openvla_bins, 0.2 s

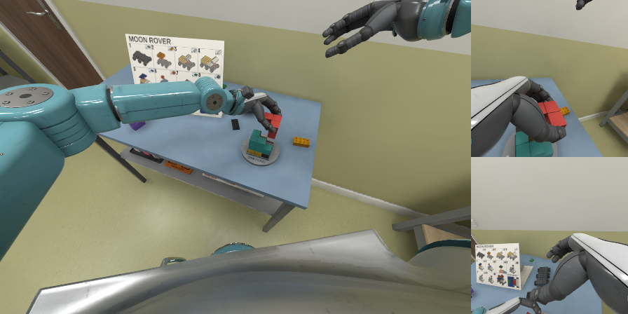R 208 -249 340, -77 16 61, 25 -81 53, 68, tips 15 5 125, 21 88 126, 4 88 126. L 123 -110 490, 70 61 37, -37 76 -54, 50, tips 15 -14 124, 21 -78 125, 4 -79 125. Base. Camera 526, 0 -55 -83

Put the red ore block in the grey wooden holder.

128 128 128 128 128 128 182 128 128 128 128 128 128 128 128 128 128 129 130 128 129 128 94 128 128 128 128 128 128 128 128 128 128 128 128
